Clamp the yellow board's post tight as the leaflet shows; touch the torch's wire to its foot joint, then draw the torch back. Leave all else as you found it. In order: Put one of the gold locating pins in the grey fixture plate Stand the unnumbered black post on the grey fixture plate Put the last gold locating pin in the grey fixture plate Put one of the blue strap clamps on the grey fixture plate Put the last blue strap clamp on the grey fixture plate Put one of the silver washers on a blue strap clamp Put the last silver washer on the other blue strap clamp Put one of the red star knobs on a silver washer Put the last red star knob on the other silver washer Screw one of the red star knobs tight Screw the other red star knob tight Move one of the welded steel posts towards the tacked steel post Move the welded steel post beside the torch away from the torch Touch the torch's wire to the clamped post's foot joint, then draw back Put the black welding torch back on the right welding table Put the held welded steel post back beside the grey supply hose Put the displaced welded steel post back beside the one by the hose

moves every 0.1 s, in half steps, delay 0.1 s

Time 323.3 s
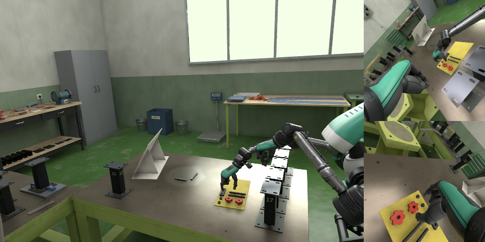C515 R560687565500600500401500483034t515513625i515581625m506544574r490540566l479539559e664623591 L592624509493599508570510429000t514457624i516448626m506455563r490457556l478458551e631619416

Re499466470
Re498476475
hold
hold
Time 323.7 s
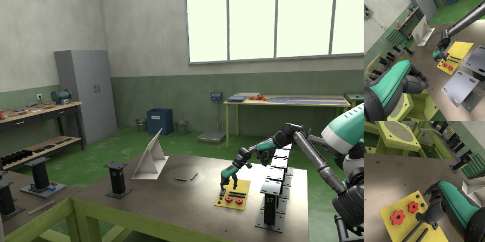C515 R560687565500600500401500483034t515513625i515581625m506544574r490540566l479539559e664619587 L592624509493599508570510429000t514457624i516448626m506455563r490457556l478458551e631620416

R503502500
hold
hold
R500524500
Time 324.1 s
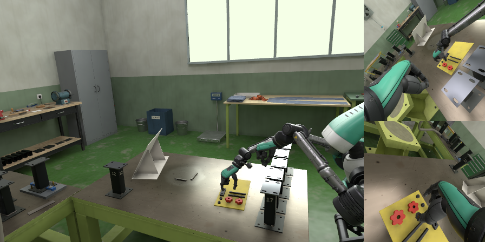C515 R560687565500600500401500483034t515513625i515581625m506544574r490540566l479539559e664618586 L592624509493599508570510429000t514457624i516448626m506455563r490457556l478458551e631619416

R500548500e494530508
R500562497e491542511
R498552499e494538511
R500538500e496528507
